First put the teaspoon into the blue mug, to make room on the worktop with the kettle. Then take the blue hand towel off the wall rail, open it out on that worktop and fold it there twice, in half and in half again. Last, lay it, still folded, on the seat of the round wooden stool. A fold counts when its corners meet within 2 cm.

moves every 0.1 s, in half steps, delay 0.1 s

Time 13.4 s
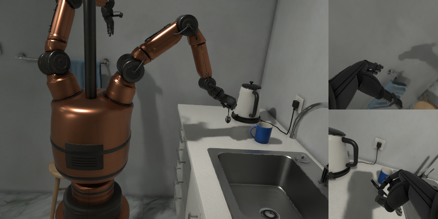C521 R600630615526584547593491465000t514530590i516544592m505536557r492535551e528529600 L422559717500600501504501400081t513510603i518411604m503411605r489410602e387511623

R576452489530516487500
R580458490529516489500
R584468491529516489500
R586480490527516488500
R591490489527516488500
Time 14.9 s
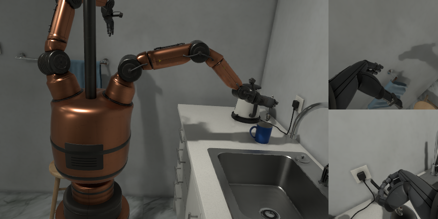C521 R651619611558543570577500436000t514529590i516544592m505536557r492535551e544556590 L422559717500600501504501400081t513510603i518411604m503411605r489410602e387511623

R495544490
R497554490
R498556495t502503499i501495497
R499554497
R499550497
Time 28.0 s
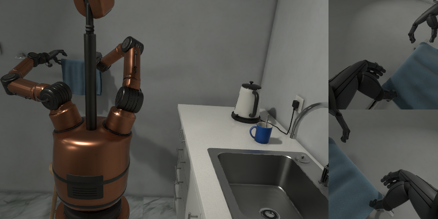C521 R394609740476557578483418555052t513507604i518572605m503572605r490572602e462567647 L339609739544557569469582452052t513493604i518428606m503428605r490428602e310622622

R493518525 L516518520
R497512516 L511510512
L503502503
L501498498
Rt500506500i500496500m500495500r500495500 Lt500495500i500504500m500505500r500505500
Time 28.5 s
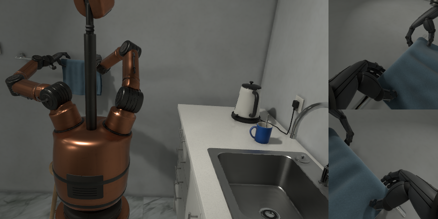C521 R392614745476557578483418555052t513507604i518572605m503572605r490572602e460572651 L342614743544557569469582452052t513493604i518428606m503428605r490428602e313624627

hold
Rt500506500i500495500m500495500r500495500 Lt500495500i500505500m500505500r500505500
Rt500504500i500495500m500495500r500495500 Lt500496500i500505500m500505500r500505500
Rt500504500i500495500m500495500r500495500 Lt500496500i500505500m500505500r500505500
Rt500504500i500495500m500495500r500495500 Lt500496500i500505500m500505500r500505500
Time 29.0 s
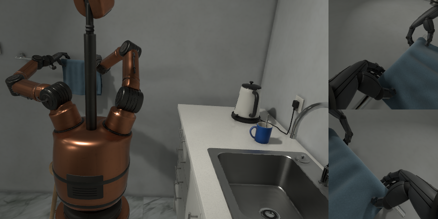C521 R392614745476557578483418555038t513514604i518565606m504565605r490565602e460572651 L342613743544557569469582452040t513487604i518434606m503435605r490435602e313624627

Ri500494500m500495500r500494500 Lt500496500i500506500m500505500r500505500
Rt500504500i500494500m500495500r500494500 Lt500496500i500506500m500505500r500505500
Ri500494500m500495500r500494500 Lt500496500i500507499m500505500r500505500
Rt499504500i500494500m500495500r500494500 Lt500496500i500503499m500505500r500505500
Rt499504500i500493499m500495500r500494500 Lt500496500m500505500r500505500
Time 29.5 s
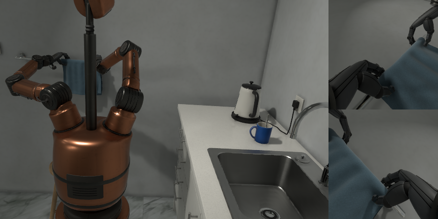C521 R392613745476557578483418555026t513519604i518559606m504557605r490556603e460572651 L342613743544557569469582452029t513481605i518437606m504443605r490442602e313624627

Rt500504500i500492499m500495500r500494500 Lt500496500m500505500r500505500
Rt500505500i500496499m500494500r500494499 Lt499495500i500501500m500505500r500505500
Rt500505500m500494499r500493499 Lt499495500m500506500r500505500
Rt500505500m500493499r500493499 Lt500495500i500501500m500507499r500505500
Rt500506500m500497499r500495499 Lt500495500m500508499r500505500
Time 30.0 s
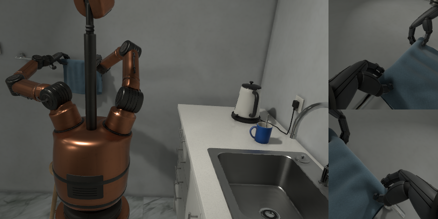C521 R392613746476557578483418554020t513523605i518557606m503554606r489551603e460572651 L342613743544557569469582452021t512475605i518436606m503447607r490450602e313624627

Rt500504499r500497499 Lt500495500m500503499r500506500
Rt500509498i500494499m500495498r501496498 Lt500494500r500506500
Rt501515496i500490498m500492497r501495498 Lt500493500r500506500
Rt501518495i499488497m500491497 Lt500494499r500507499
Lt500491497i500505499m501507497r500495499
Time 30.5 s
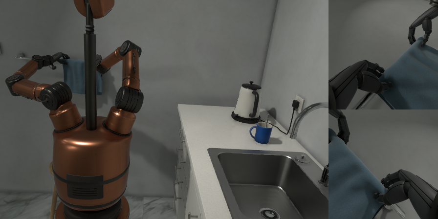C521 R392613746476557578483418554019t513524605i518557606m503553607r489551603e460572651 L342613743544557569469582452019t513472606i517436606m503447607r489456603e313624627

Rm501492497 Lt501486495i500509499m501509497
Lt501482493i500511498m501510496
R500498494 L499496496
R501496490 L496492492
R502494488 L495490490
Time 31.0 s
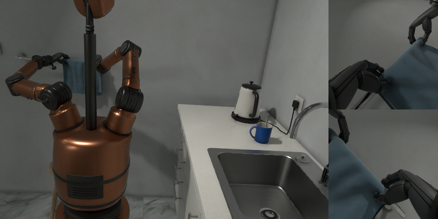C521 R393613746476557578483418555018t513524605i517556606m503553607r489551603e460572651 L342614744544557569469582452016t513470605i517436606m504448607r489451602e313624627

R502492484i500488497 L495488485
R502490482 L493486485
R503488478t501518494m500491496 L491484482
R504486476 L492482480
R504484476 L491480478
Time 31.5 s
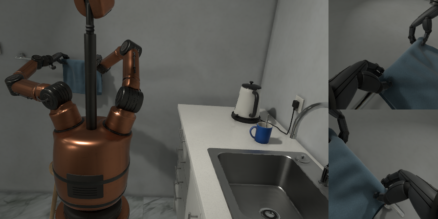C521 R393613745476558578483418555018t514524605i517557606m503554607r489551604e460571650 L341614743544558569469582451016t514470605i517436606m504448607r489451602e312624626

R503482473 L492478476
R504482472 L492476476m500510496
R502482471 L490476473
R502488477 L492478476
Rt500509497
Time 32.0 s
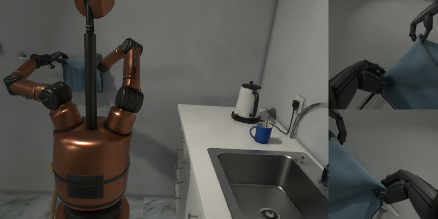C521 R394610741475557578483418555004t514533603i517549605m503550605r490548603e462568648 L340611741544557569469582452017t515472605i518441605m502444609r489448603e311622624

L497502501t500493497
R501500503r500499500
R501498498i500494498 L500502500
Rt500509497m501496499
Rr500499500
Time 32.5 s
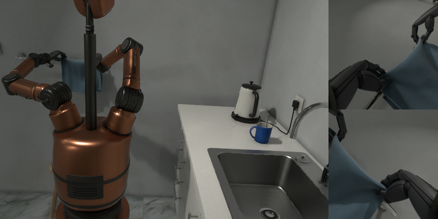C521 R394610740476557578483418555003t514533603i517550605m503547604r490545602e462568648 L339609739544557569469582452001t515461602i518444604m503450606r489450602e310622623

hold
Ri500493498
Rr500499499
Rt500510497m500496499
Rt500510496
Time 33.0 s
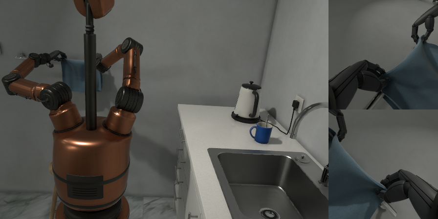C521 R394610740476557578483418555002t515533603i518550605m504547605r490545602e462568648 L339609739544557569469582452001t515461602i518444604m503450606r489451602e310622623

Rm500495498
Rt500511496i500492497
hold
hold
hold
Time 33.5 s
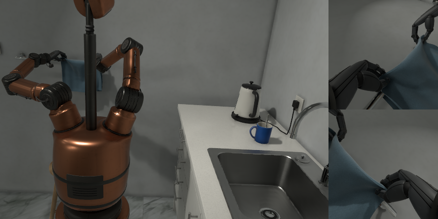C521 R394610740476557578483418555002t515533604i518549605m504547605r490544601e462568648 L339609739544557569469582452001t515461602i518444604m503450606r489451602e310622623

R496484488t500514494i499491497m500494498 L505486487t500490496i500505499m501508497
R493466476500498500500t502524488i498485494m500491496r500498499 L511468474t502480489i500511497m501511495
R497452465504496501500t503530482i498481491m500489494 L514454465503498499500t503475484i499514495m501513494
R505444461509496503500t503530482r500498499 L516446459503496497500t503475484i499515495r500501500
R510440459511496504500t503530482i499480491m501489495 L517438457503496497500
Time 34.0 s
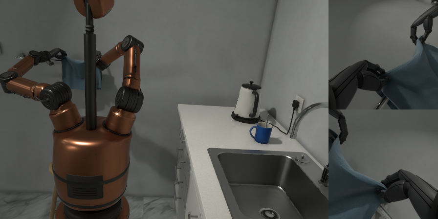C521 R393602735474555579483417553000t515534603i519549605m503545605r490543600e464562642 L342602733544556570470583453000t515459601i517445604m504452606r489451602e307616616

R515436457513494505500 L518434455505496498500
R522436457513494505500t501530482 L522436455505494498500m500513494r500501500
R527438459515494505500 L527438459503494497500t502476485
R539448467515496505500i498479490m501490495 L539448467r500501500
R553462481513498505500t502530482 L552460480t502475484i500516494r500501500
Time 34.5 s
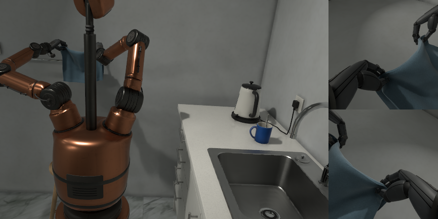C521 R399585724467543584485410540000t516535603i518549605m502544604r490542600e473553632 L348585722542552574474585454000t515458601i517445604m503453606r489452602e305601605

R570478495511500504500 L568476494499502502500
R585492506509502503500t502530482 L583490506497506503500m501512494
R597504515509504503500i499478490 L595500514494508504500
R605510522509504503500 L603508521492510506500m502512494r500501500
R606514524508504503500t503530482 L607510523492510506500i499517494
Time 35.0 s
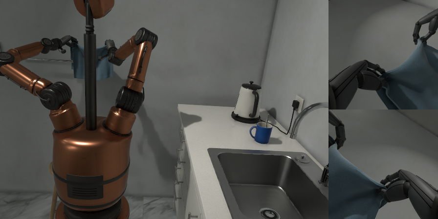C521 R418581724467534588488406532000t515535603i517550606m501543604r490542600e482552628 L367581722543555571471583453000t515458601i518445604m501455605r489453602e310591609

R607512523508506503500 L607510523492510506500
R604514517506508502500 L603510519492510506500
R607514516506510502500 L605512516492510506500t501475484
R606514512506510502500 L607514510494510506500
R606514505504512501500 L606512505496510505500
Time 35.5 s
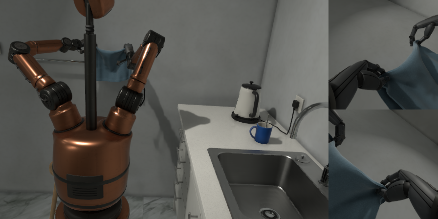C521 R450585731473527592492404526000t515536603i517550606m501543605r490542600e493554626 L399585728547563561461577450000t517457601i518445605m505455605r489454602e327578626

R606514499502514501500 L606512499496510505500
R606516495500514500500 L606516495496510505500
R608516493500516500500 L606516493497510503500
R606516495500516500500t503531482m503490495 L606516493497512503500
R606516495500516500500 L606514493497512503500
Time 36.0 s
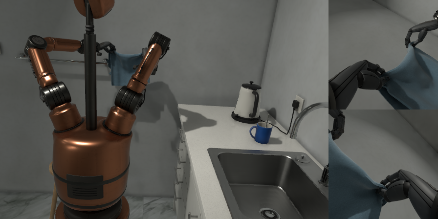C521 R480590731485526595496403526000t515536603i517550606m501543605r490542600e500555622 L429590728551567554453574452000t517457602i518445605m505455606r489454602e344572637

R606516493500516500500 L606516493497510503500
R603514490499516502500i499477489 L605514490497510503500
R599514488499516502500t503531481i499476489m503489494 L601514489497510501500
R596512487498516499500 L596512485500508500500
R593512484498518499500 L593512482500506500500
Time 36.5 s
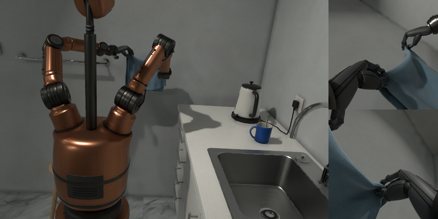C521 R509594729499527596500404527000t516536603i519550606m502543605r490542600e505558621 L458594726555570546447572455000t517457602i518444605m505455605r489454602e363572645

R590508479497518501500 L590508479500506500500
R588508478496516501500m502489494 L589508476503506499500
R586508477496516501500 L587508475503506499500
R586510477496516501500 L587510475501506498500
R586508477496516501500 L587510475501506496500
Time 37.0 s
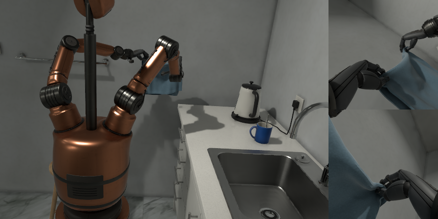C521 R534597723514530594505405530000t516536603i520550606m504543606r490542600e509559618 L483597721558569544444572459000t517457602i518444605m505455605r489454602e382572648

R587508475497516501500 L587510475501506496500
R584508477497516501500 L584508477503506499500
R584508479496516501500 L584506477503506499500
R577506480496514501500 L580506477501506498500
R572506481496512501500 L575506480501506498500
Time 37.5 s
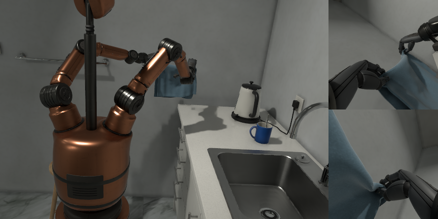C521 R556599718526533591509406531000t516536603i520550606m504543606r490542600e513561618 L505600715561567541444574463000t517457601i518444605m505455605r489454602e397576648

R567504483496512501500 L567506483
R562502488495510502500 L560504485502502501500
R557502488495508502500 L556502486502504501500
R553502489495508502500 L553502489
R548500489495508502500 L549500492501502498500
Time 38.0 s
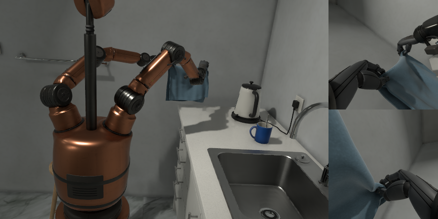C521 R574601714534537586514407535000t516536604i520550606m504544606r490542600e516564618 L523601711563567539442574466000t517457601i518444605m505455605r489454602e414583646

R548500489495508502500 L550500490
R549500492495508502500 L552500491500502500500
R548500491496506501500 L550500490
R530500493497504501500 L530500493
L508498496501500498500
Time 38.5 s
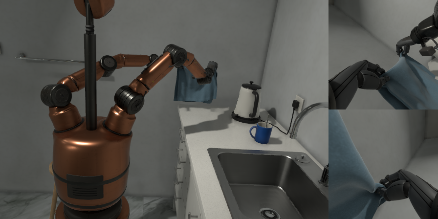C521 R588601711539542582518409538000t516536604i520550606m504544606r490542600e519568619 L538602709564567538442574466000t517457601i518444605m505455605r489454602e431595640

hold
hold
hold
hold
hold
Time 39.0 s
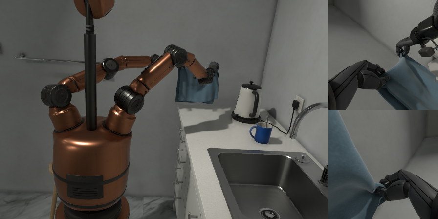C521 R589602711539542582519409538000t516536604i520550606m504544606r490542600e520568619 L539602709564567538442575467000t517457601i518444605m505455605r489454602e432596639

L500500500
hold
R501500498
hold
hold
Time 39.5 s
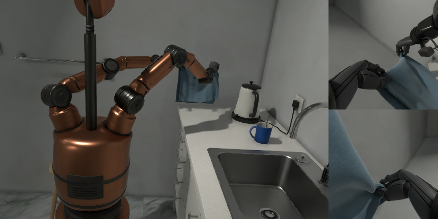C521 R589602711539542582519409538000t516536604i520550606m504544606r490542600e520568619 L539602709564567538442575467000t517457601i518444605m505455605r489454602e433597639

hold
R500498500
hold
hold
hold
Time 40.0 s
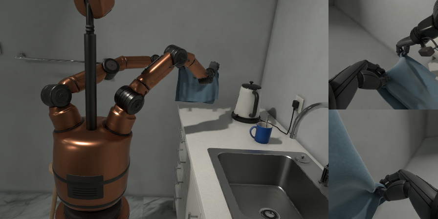C521 R589602711539542582519409538000t516536604i520550606m504544606r490542600e520568619 L539602709564567538442575467000t517457601i518444605m505455605r489454602e433597639

hold
hold
hold
hold
hold
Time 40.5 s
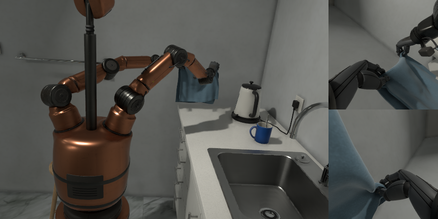C521 R589602711539542582519409538000t516536604i520550606m504544606r490542600e520568619 L539602709564567538442575467000t517457601i518444605m505455605r489454602e433597639

hold
hold
hold
hold
hold
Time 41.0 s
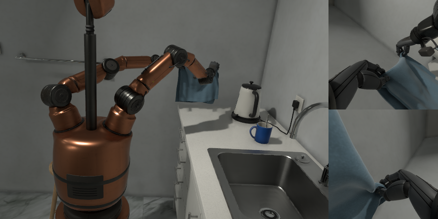C521 R589601711539542582519409538000t516536604i520550606m504544606r490542600e520568619 L539602709564567538442575467000t517457601i518444605m505455605r489454602e433597639

hold
hold
hold
hold
hold
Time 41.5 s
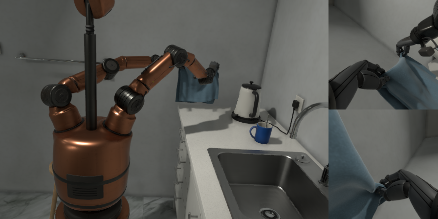C521 R589601711539542582519409538000t516536604i520550606m504544606r490542600e520568619 L539602709564567538442575467000t517457601i518444605m505455605r489454602e433597639

hold
hold
hold
hold
hold
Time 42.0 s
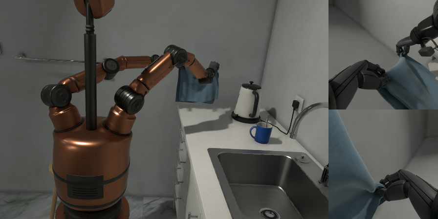C521 R589601711539542582519409538000t516536604i520550606m504544606r490542600e520568619 L539602709564567538442575467000t517457601i518444605m505455605r489454602e433597639

hold
hold
hold
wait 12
R499522496495500502500 L499522496
R499544491490500505500 L499544491499500502500
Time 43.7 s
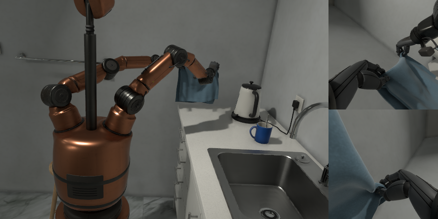C521 R589602711539543581519410539000t516536604i520550606m504544606r490542600e520568619 L539603709564567538442575467000t517457601i518444605m505455605r489454602e433597639

R500552481487500506500e511506493 L498554480
R502552469487500506500 L500556468497500503500
R502554458487500506500 L500556458
R502556452485500507500 L500560451499502504500
R502560446485500507500 L499562449498502506500e491486501
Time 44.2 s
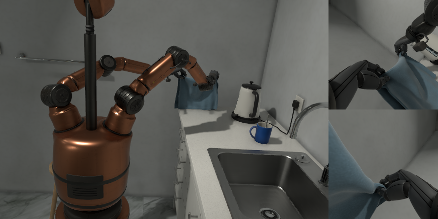C521 R589617703536554576524416549000t516536604i520549606m504544606r490542600e522569617 L539618700563568537441573466000t517457601i518444605m505455605r489454602e428593642

R502562441485500507500 L501564443495502507500e499490497
R502564441482500509500 L500564439495502507500e505492493
R504566440482500509500 L501566437497502508500e508496490
R502566439482500509500 L500566439497502509500
R502566439481500510500 L500568439495502509500
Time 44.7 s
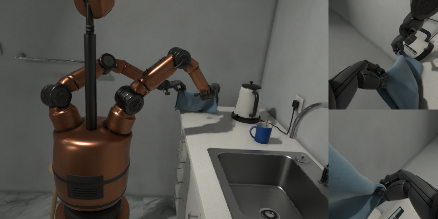C521 R590636687532568566529427561000t516536604i520549606m504543606r490542600e524569614 L540636684559573534436568465000t517457601i518444605m505455605r489454602e428590641

R502562439482500509500 L502564439495504509500
R502560441485500507500 L502562441495504509500
R503558444485500507500 L502558441494504511500
R502554446485500507500 L502554446493504513500
R501548448487500506500 L501548449494504511500
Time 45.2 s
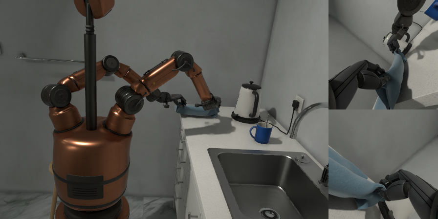C521 R591655669526581553535441573000t516535604i519549606m504543606r490542600e528573611 L541655667553581527428559464000t517457602i518444605m505456605r489454602e434592636

R502542452490500505500 L500544451496504511500
R503536456490500505500 L501536454497504509500
R502530458492500506500 L502530458495504509500
R501524460492500504500 L501526462495504507500
R500520464495500502500 L500520464498504506500
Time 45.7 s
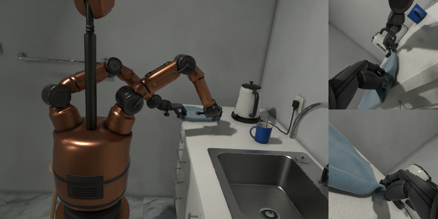C521 R592664657522586546537449577000t516535604i519549606m504543606r490542600e531576609 L541665654547586522422551464000t517457602i518444605m505456605r489454602e438593632

R500512477497500501500 L500510477
hold
L500500500
hold
hold
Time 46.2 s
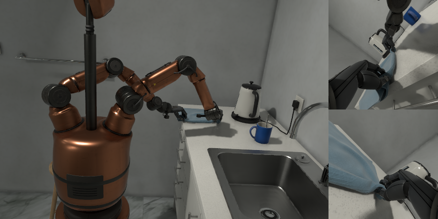C521 R592666654522586545537450578000t516535604i519549606m504543606r490542600e532577608 L541667652546586521421550465000t517457602i518444605m505456605r489454602e439593630

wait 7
Rt501526485i497482492m500493495r500503501 Lt499482488i499514495m499507496r500498500
Rt498506496i498497497m500505498r500510502 Lt497502499i500505499m499495499r500491500
Rt496485501i499510500m500513500r500519502 Lt496522503i500495501m499486500r500486500
Rt497480501i499514500m501517500r500515501 Lt496527503i501493501m500482501r501489500
Rt497479501i499514500m500517500r500510500 Lt495527502i500492500m500483500r500491500
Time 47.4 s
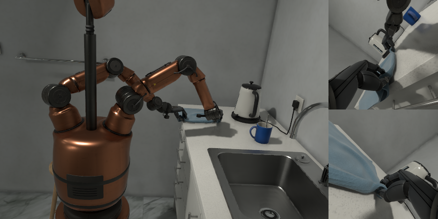C521 R592666654522587545537450578011t514529604i518554605m503552605r490555602e532577608 L541667651546587521421550465010t515468603i517443605m503447605r489444602e439593630

Rt499489500i499507500m500509500r500505500 Lt498513500i500496500m500492500
Rt500495500m500503500 Lt500503500i500499500m500498500
Ri500499500 Lm500501500
R498488489t500497500m500499500 L488488492
R494468475497500501500t500496501 L471474481501498498500t500502500i500498500m500498500r500497500
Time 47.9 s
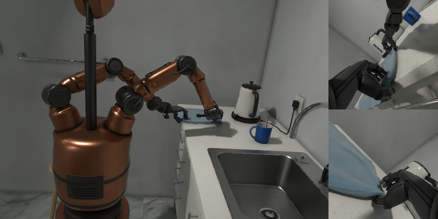C521 R592666654522587545537450578034t513517604i517563605m503563605r490563602e532576608 L541667651546587521421550465035t513485604i518437605m503437605r489437602e439591630

R496456486492502504500t500499500 L458470494503496492500t500505500i500494500m500495500r500494500
R501458515487504506500t500501500 L452476517507494487500t500505500e460484535
R506466549481506510500 L452490547507492486500e456502546
R511472572479508512500 L457498568508492484500
R512478587476510513500 L465506581507492486500
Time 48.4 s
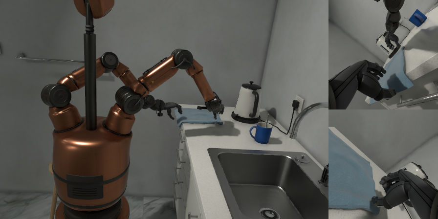C521 R592657656518591536542459581035t513515604i517563605m503563605r490563602e526568607 L530661654551582527427558464045t513489604i518432605m503432605r489432602e431587636

R512484599476510513500 L474512593507490487500
R511492608479510512500 L484516600507490487500
R510498610481510512500 L494518602505492491500
R510504611481510512500 L500522602505492493500
R506508610481508510500 L505524599502494494500
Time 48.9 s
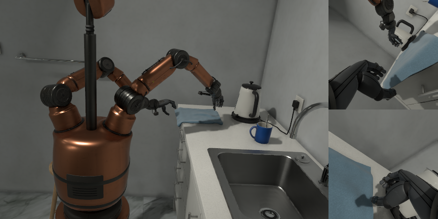C521 R594654682509599515553483583035t513516604i518563605m503563605r490563602e522573622 L524664680558573536437568462045t513490604i518431605m503432605r489431602e424598647

R502510598487506508500 L511524589501496496500
R501512581489506507500 L517520574501496496500
R501514570491504507500 L519520562
R498512548 L511514542
R499504521499502502500 L502506518
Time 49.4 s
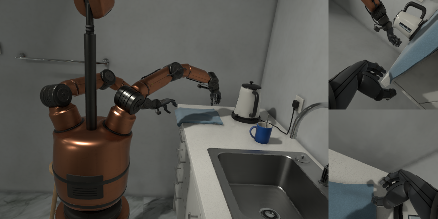C521 R595657707501600500557499582035t513516604i518563605m503563605r490563602e520598643 L527670703559571539441571460045t513490604i518431605m503432605r489431602e426616649

hold
hold
R499516502 L513498500
R499532504 L524500504
R501534503 L527502503
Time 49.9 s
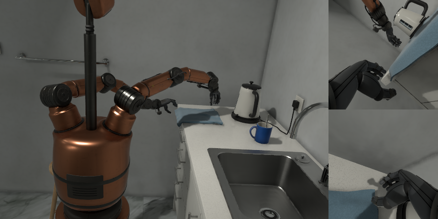C521 R594659709500600500558500581035t513516604i518563605m503563605r490563602e521603644 L528671706559571540442571460045t513490604i518431605m503432605r489431602e427620648

R502528501 L523500502
R500526500 L519500500
R498522499 L515500499
R498512499 L509500499
hold
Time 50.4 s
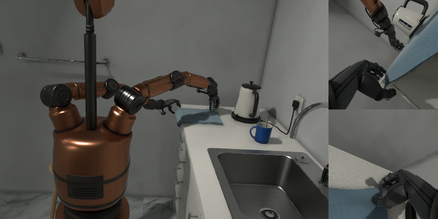C521 R595668710500600500558500581035t513516604i518563605m503563605r490563602e521608644 L535672707558571540441571460045t513490604i518431605m503432605r489431602e432627643

L500498500
hold
Rt500505500i500495500m500495500r500495500 Lt500494500i500505500m500505500r500505500
hold
Ri500495500m500495500r500495500 Li500505500m500505500r500505500
Rt500504500i500495500m500495500r500495500 Lt500496500i500505500m500505500r500506500
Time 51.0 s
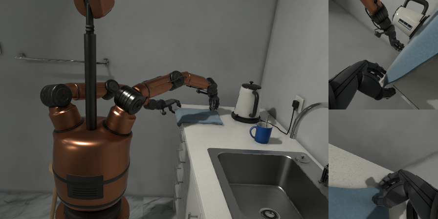C521 R594668710500600500558500581028t512518604i517559605m503559605r490559602e521608644 L535672707559571540442571460038t513486604i518435605m503435605r489435602e433627643

Rt500504500i500495500m500495500r500495500 Lt500496500i500505500m500505500r500506500
Rt500504500i500495500m500495500r500495500 Li500505500m500505500r500506500
Rt500505500i500495500m500495500r500495500 Lt500496500i500506500m500505500r500506500
Rt500505500i500495500m500495500r500495500 Lt500496500i500506500m500505500r500506500
Rt500505500i500494500m500495500r500495500 Lt500496500i500507499m500505500r500506500
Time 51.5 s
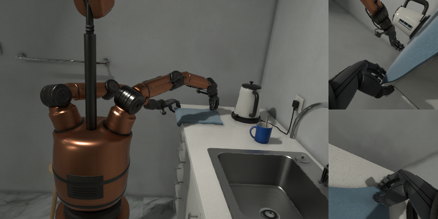C521 R594668710500600500558500581016t513523605i517551606m503551605r490551602e521608644 L535671707559571540442571460026t513480604i518440606m503443605r489444603e433627643

Rt500506500i500494500m500495500r500495500 Lt500496500i500506499m500505500r500506500
Rt500506500i500494500m500495500r500495500 Lt500496500i500503499m500505500r500506500
Rt500507499i500494499m500495500r500495500 Lt500496500m500505500r500506500
Rt500508499i500493498m500495500r500495500 Lt500496500m500505500r500506500
R502502501t500508499i500494498m500495500r500495500 Lt500496500i500502500m500505500r500506499
